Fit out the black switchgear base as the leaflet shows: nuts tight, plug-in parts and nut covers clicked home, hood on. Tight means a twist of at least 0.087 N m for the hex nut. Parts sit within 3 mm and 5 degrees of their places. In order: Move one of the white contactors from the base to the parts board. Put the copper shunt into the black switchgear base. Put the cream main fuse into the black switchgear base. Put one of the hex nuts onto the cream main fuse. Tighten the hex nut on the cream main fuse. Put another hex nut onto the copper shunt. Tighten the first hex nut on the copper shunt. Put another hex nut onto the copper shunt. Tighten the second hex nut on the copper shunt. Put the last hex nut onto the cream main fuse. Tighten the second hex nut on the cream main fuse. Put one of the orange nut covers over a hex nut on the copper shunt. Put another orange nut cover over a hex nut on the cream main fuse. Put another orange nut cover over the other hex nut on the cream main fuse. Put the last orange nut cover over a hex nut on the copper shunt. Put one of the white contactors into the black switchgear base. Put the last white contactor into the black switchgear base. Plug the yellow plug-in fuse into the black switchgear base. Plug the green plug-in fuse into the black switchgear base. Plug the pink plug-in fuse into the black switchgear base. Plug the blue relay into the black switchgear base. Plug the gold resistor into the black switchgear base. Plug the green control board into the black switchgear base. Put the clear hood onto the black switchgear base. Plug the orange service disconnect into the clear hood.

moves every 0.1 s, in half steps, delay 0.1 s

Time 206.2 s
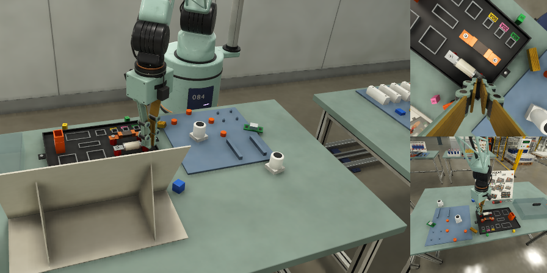C534 R472689522500600500558500581009e487517599

R502500511500418500500
R501500512502414499500
R499500513502414499500
R498500511500414500500
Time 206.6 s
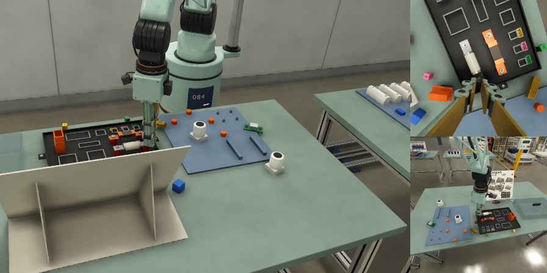C534 R473689524500600500505500600013e487516601

R498500511500414500500
R497500509501414502500
R494500509501416502500
R494500509500416500500
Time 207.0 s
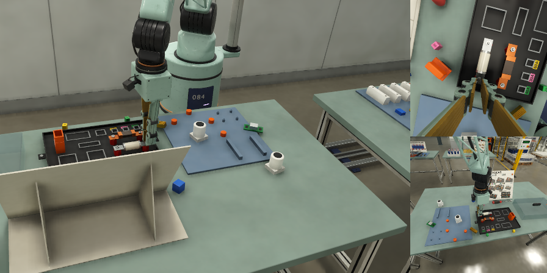C534 R472689526500600500446500584013e487515602

R493500507500416500500
R492500506500416500500
R491500504500416500500
R491500501500432500487
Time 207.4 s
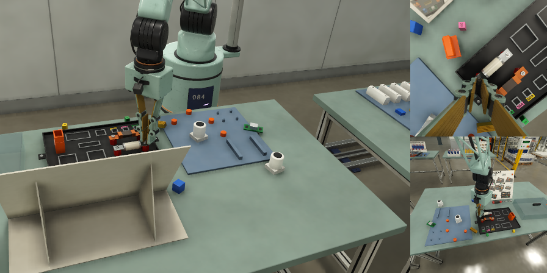C534 R470689528500600500408500538013e486515603

R496500501501460502500
R500500500501502502500
R506500498500548500500
R508500497500576500500
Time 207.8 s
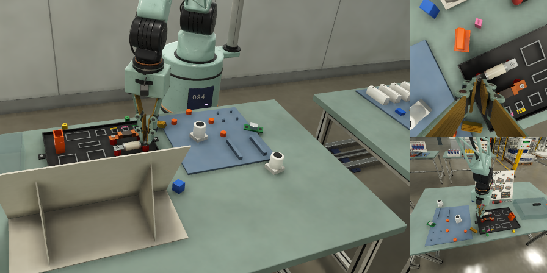C534 R470689528500600500402500521010e486515603

R508500494500586500500
R508500494500586500500
R507500493498586497500
R504500492498586497500
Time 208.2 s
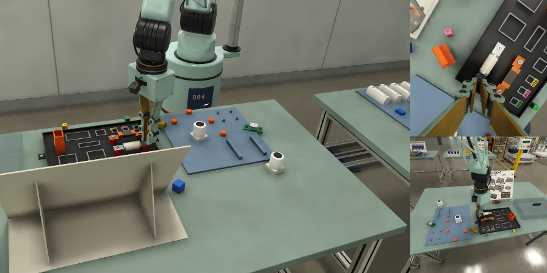C534 R472689527499600501431498573010e488515602

R503500491499586498500
R502500492500584500500
R502500492498584501500
R500500490497584499500
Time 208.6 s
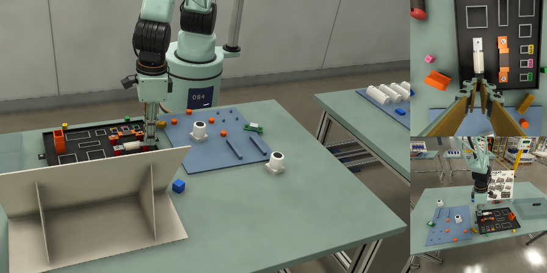C534 R473689525500600501486499599009e488516600

R499500491497586499500
R496500491499584498500
R497500492498578501514
R497500495498554501504
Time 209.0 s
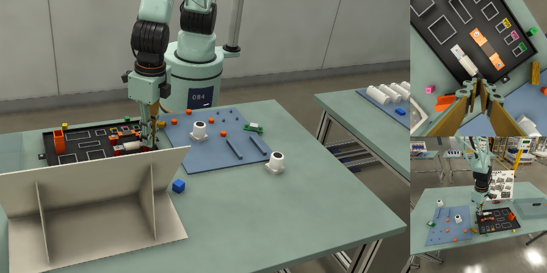C534 R472689523501600501545499589009e487517600

R499500498498526501500
R500500500498508501500
hold
hold
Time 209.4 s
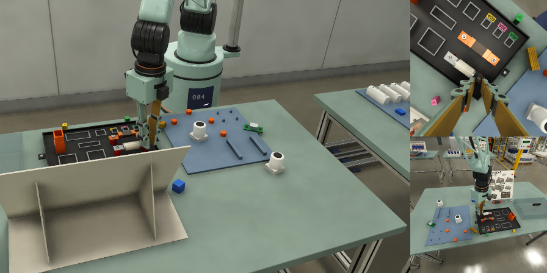C534 R472689522500600500561500579022e487517599

hold
R499500498
hold
hold
R502500503500466500500
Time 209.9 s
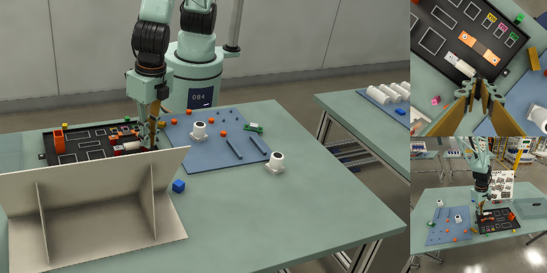C534 R472689522500600500561500579013e487517599

R503500508500432500500
R504500509500416500500
R502500511500416500500
R501500512502416499500
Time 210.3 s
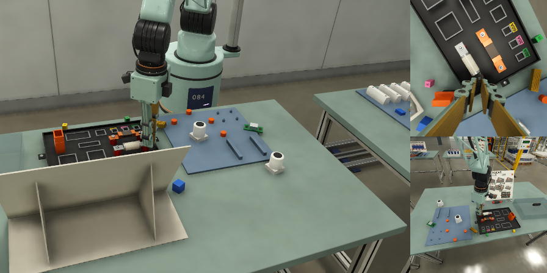C534 R473689523500600500520500598013e488516600

R499500513502414499500
R498500511500414500500
R497500509500416500500
R494500509500416500500
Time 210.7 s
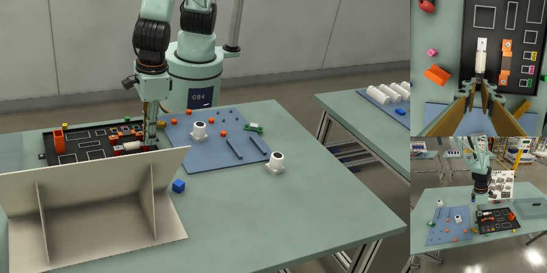C534 R472689526500600500459500591013e487515601

R493502507500416500500
R493500507500416500500
R492500506500416500500
R491500504501416502500
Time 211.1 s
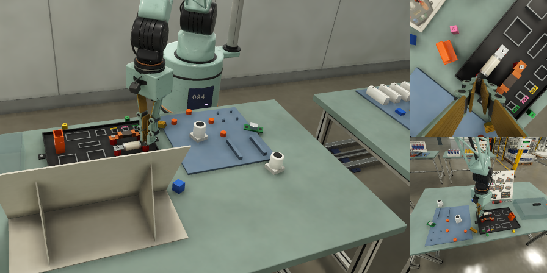C534 R471689527500600499415501552013e486515602

R492500503501432502487
R497500502500460500500
R500500500500502500500
R505500497500546500500
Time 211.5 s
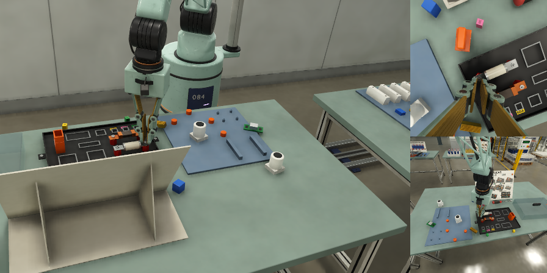C534 R470689528500600499401500514010e486515603

R508500497503576501500
R508500494500586500500
R507500493499588498500
R507500493499586498500
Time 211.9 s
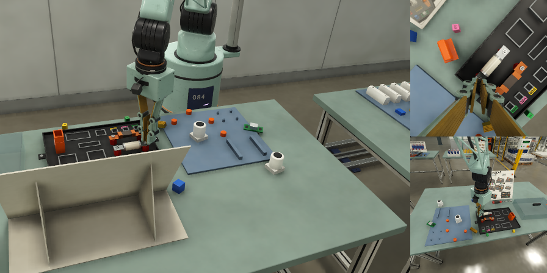C534 R472689527499600501421499561009e487515602

R504500492499586498500
R503500491497586499500
R500500490497586499500
R499500491499586498500
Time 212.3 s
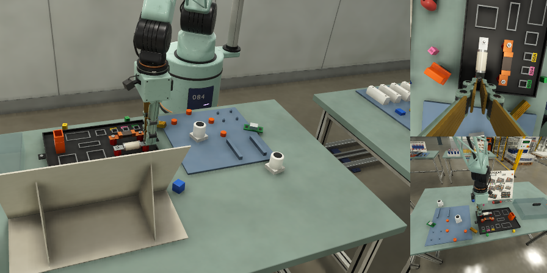C534 R473689525499600500471500596009e488516601

R498500489500586500500
R496500491498586501500
R494500492497586502500
R494500492497580499514
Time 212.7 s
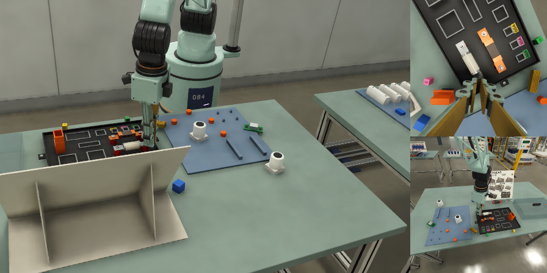C534 R473689523500600501531499595009e488517600

R495500496498556501504
R496500498498522501500
R499500503498476501500
R502500506500438500500
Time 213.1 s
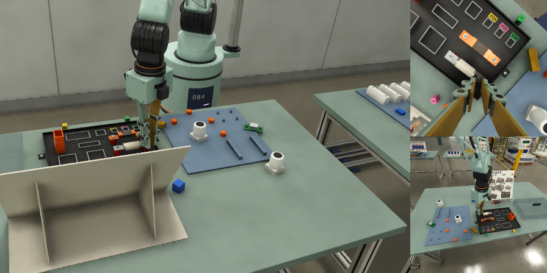C534 R472689522500600500558500582013e487517599

R504500509500418500500
R502502511500414500500
R501500512500414500500
R500500510500414500500
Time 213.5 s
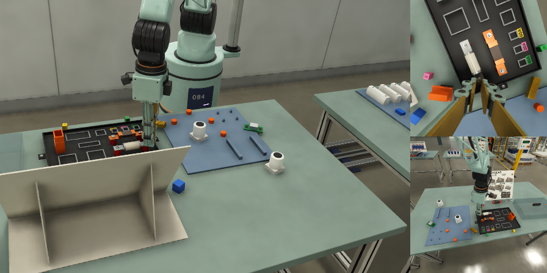C534 R473689524500600500504500600013e487516600

R498500511500416500500
R495500511500416500500
R494500509500416500500
R494500509501416502500
